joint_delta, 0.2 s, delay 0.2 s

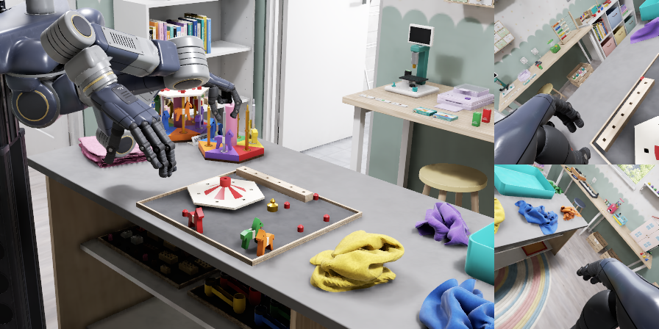R joints 3 106 62 109 -76 -112 -86, 297 -469 386, 2 0 -100, 94 -34 2, 96, tips 15 -12 123, 21 106 124, 4 106 125, -13 107 122, -28 104 102. L joints 74 30 -36 116 31 -95 4, 399 426 205, 15 -5 -99, -92 -37 -13, 30, tips 15 -24 125, 23 -69 126, 6 -69 125, -10 -40 66, -21 -39 59. Torso joints 576. Base. Camera 502 -1612 816, -2 94 -35, 100 3 2

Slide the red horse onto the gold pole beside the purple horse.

Rt500500500 L419369423612334509612497t500499500i500501500m500502500r500500501l500500500
